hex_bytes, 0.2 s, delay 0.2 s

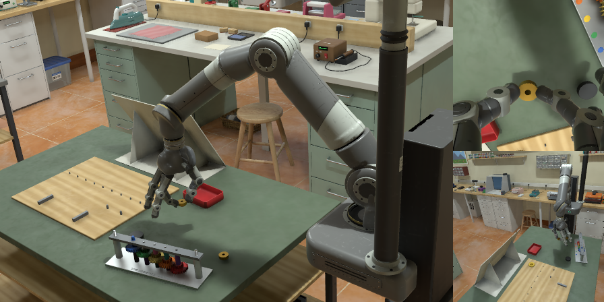R -211 914 1598, -1 100 0, -90 -1 -43, 20, tips 0 -24 175, 30 95 176, 0 20 178, -30 97 176. Base. Camera 1042, -4 43 90, 100 8 0

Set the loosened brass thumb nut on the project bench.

7ED7C791A807806890F71800800800800800800800800800800800800800800800
